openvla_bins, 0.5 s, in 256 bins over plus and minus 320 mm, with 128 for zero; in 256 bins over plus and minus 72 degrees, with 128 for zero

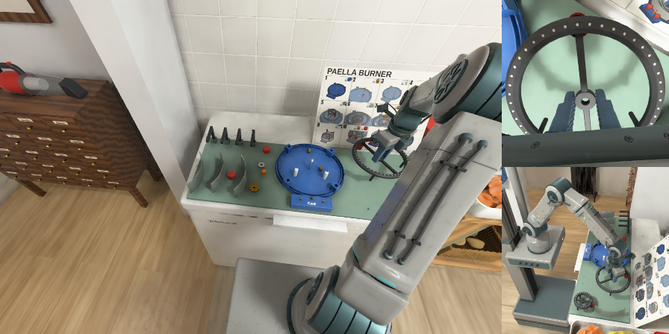R 444 -34 749, 0 62 78, 91 -33 26, 26. Base. Camera 660, 0 -62 -78

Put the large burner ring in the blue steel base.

79 117 114 128 147 151 0 128 128 128
